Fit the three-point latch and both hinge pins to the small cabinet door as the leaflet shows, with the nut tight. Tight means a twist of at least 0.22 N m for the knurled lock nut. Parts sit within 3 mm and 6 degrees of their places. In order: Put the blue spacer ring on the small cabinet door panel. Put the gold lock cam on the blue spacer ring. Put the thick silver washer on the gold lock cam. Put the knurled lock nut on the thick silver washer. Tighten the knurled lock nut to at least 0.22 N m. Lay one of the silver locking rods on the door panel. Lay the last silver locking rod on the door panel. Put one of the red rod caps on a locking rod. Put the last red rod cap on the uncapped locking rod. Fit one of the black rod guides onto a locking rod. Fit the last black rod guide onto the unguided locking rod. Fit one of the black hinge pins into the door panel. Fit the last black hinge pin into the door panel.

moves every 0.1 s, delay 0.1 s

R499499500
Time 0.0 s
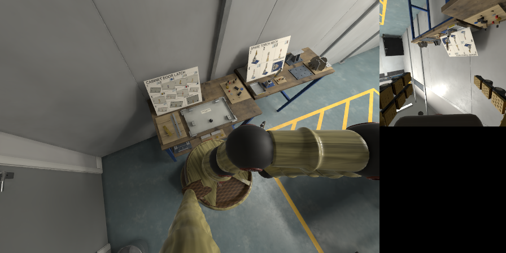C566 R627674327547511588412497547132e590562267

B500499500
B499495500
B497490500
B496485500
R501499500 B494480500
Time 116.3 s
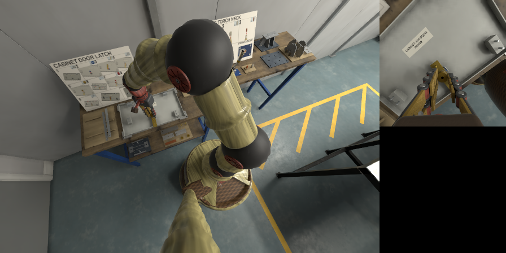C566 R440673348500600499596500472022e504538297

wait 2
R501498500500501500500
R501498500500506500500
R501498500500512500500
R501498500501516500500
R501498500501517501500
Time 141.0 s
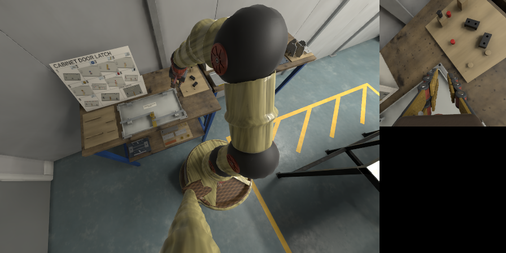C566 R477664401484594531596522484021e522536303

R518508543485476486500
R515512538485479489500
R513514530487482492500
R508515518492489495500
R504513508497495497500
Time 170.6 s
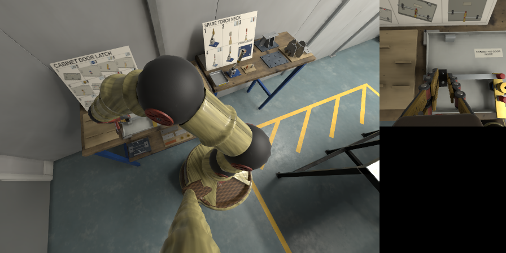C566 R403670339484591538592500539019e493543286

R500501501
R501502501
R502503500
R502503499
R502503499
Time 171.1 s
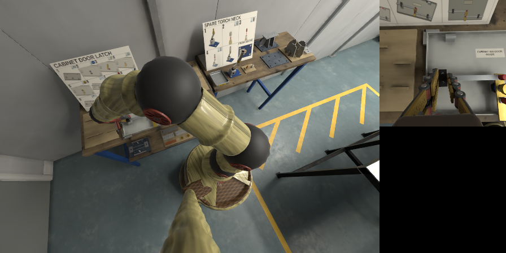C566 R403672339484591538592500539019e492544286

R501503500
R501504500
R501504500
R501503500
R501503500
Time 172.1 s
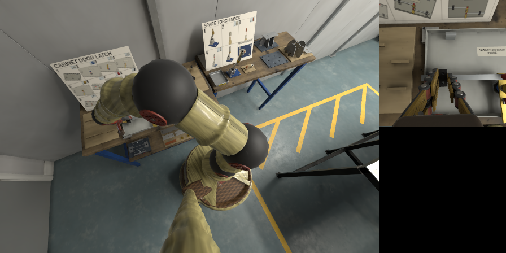C566 R402675340484591539592500539019e489546287

hold
hold
R501498500
hold
hold
R501498500500500500510
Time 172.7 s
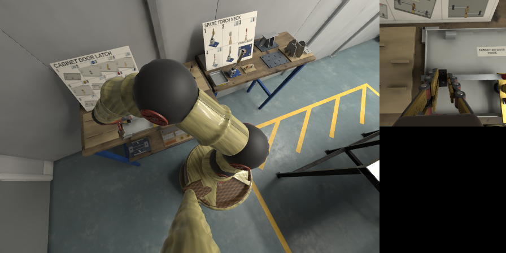C566 R403675339484591539592500539019e491545287

R501498500500500500509
hold
hold
hold
hold
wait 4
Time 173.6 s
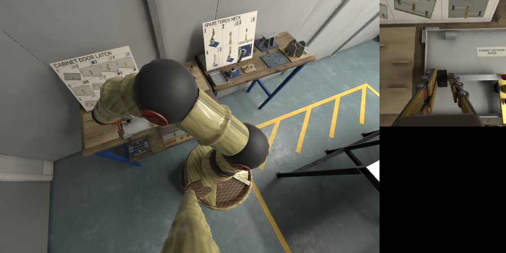C566 R403675339484591539592499539028e491545287

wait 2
R502492500
R504484501
R511473508500499501500
R522469516499497502500
R536475528498495503500
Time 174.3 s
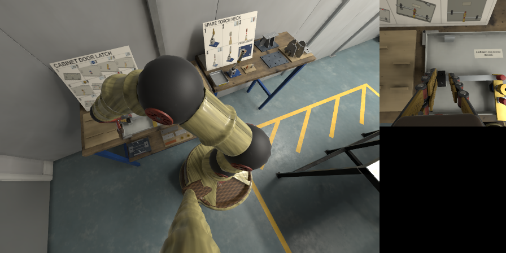C566 R405670341484591539592500539028e495542286

R546485537497494503500
R550493542498493503500
R550494543499493503500
R551495542500494501500
R552495541501494499500
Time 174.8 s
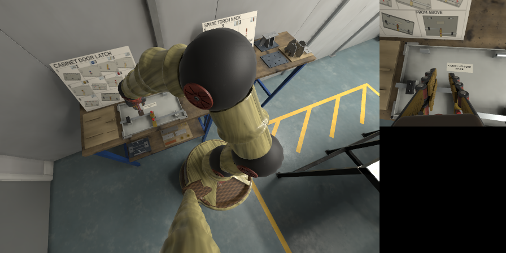C566 R425663359474591533587507549028e511535289

R552496541502494497500
R552496542503495496500
R552497543504495495500
R552499543505495494500
R552500542505496494500
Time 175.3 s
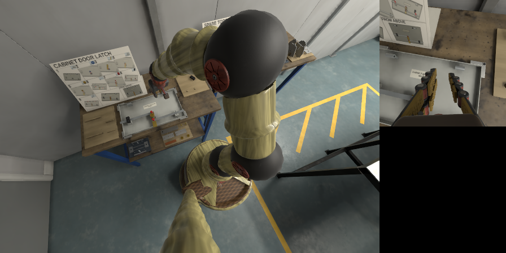C566 R451661381473591533582503558028e520533293

R552501542504496494500
R552501542502495495500
R552502542501494497500
R552503542500494499500
R552504542500494500500
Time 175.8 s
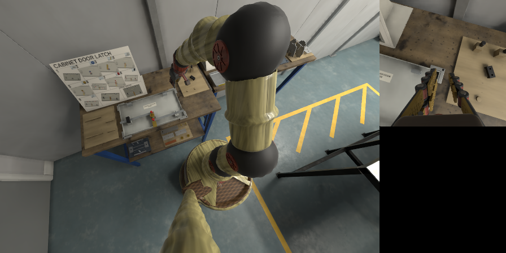C566 R477662404476591535576495565028e524535302

R551504542499493502500
R550506541498493502500
R543512535499494502500
R533518527500496502500
R519519514500498501500
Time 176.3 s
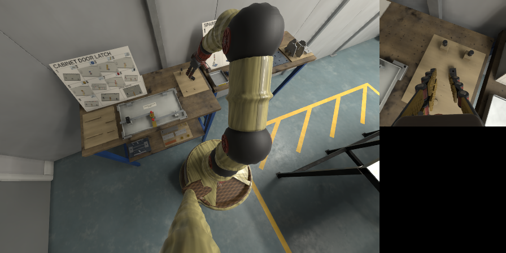C566 R502666425469591529567500574028e531543319

R508515505
R500508499
hold
hold
R500498499
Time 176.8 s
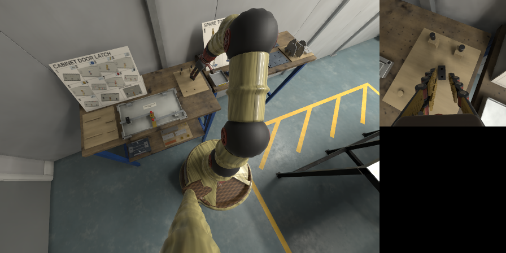C566 R507673429468591528566500575028e533547326

hold
hold
R499498498
R498498498
hold
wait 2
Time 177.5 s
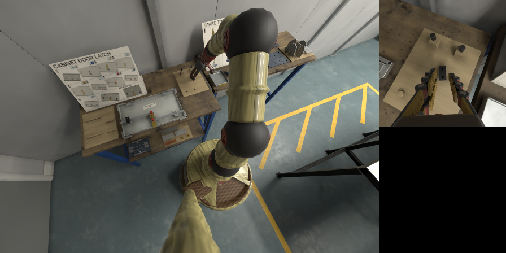C566 R507673429468591528566500575028e533547325

R498502500
R497507501
R495511502
R495511503
R495509502
R497507501
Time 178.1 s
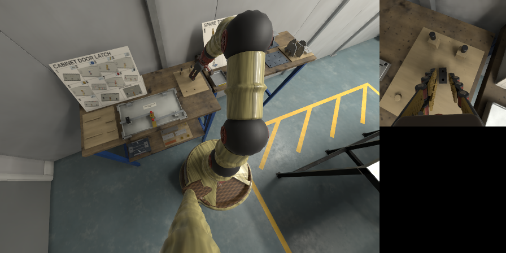C566 R505677430468591528566500575028e532549328

R498503500
hold
R500498499
R501498499500500500481
hold
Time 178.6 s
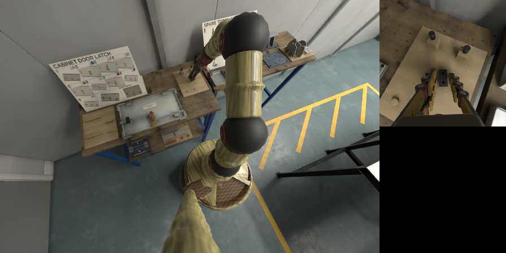C566 R504680431468591528566500575028e532551330

hold
hold
hold
hold
hold
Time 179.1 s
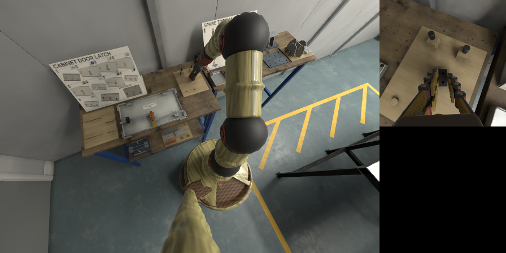C566 R504680431468591528566500575019e532551330

hold
hold
hold
R499492498
R499484496500501499500
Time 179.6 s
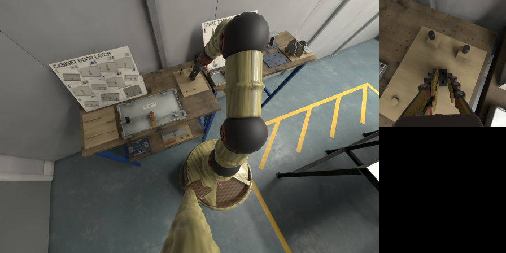C566 R504679431468591528566500575019e532551330

R496472489501503498500
R493466479502504496500
R487469463504508494500
R481478448504511492500
R478488440503512493500
